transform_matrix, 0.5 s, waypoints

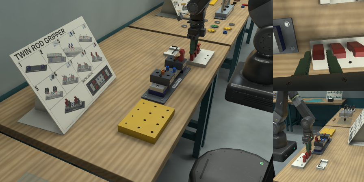R 381 -59 73, 0 1 -100, 1 -100 -1, 34. Base. Camera 53 1173 616, 39 -75 -53, -88 -47 1
matrix: 1.000 0.011 0.000 0.381 0.011 -1.000 0.005 -0.059 0.000 -0.005 -1.000 0.073; gripper: 0.034
base: 0.000 0.000 0.000

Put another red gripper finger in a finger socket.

matrix: 1.000 0.011 0.001 0.380 0.011 -1.000 0.002 -0.059 0.001 -0.002 -1.000 0.065; gripper: 0.000
